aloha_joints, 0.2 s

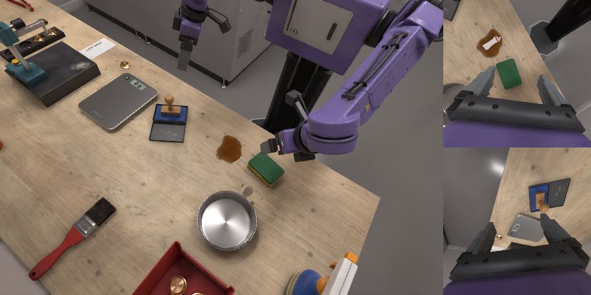R joints 166 0 7 104 0 -65 89, 506 -246 182, 14 -20 -97, 82 57 1, 94. L joints 130 1 9 59 46 -105 85, 575 141 140, -29 -33 -90, -75 66 0, 91. Torso joints 729. Camera 959 185 647, -47 -27 -84, -59 81 7
[2.266, 0.020, 0.154, 1.032, 0.809, -1.828, 1.484, 0.97, 2.891, 0.008, 0.122, 1.822, -0.001, -1.139, 1.558, 1.00, 0.729]

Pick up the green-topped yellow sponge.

[2.225, 0.089, 0.148, 1.084, 0.898, -1.687, 1.581, 0.94, 2.930, 0.011, 0.126, 1.833, 0.021, -1.183, 1.566, 1.00, 0.729]
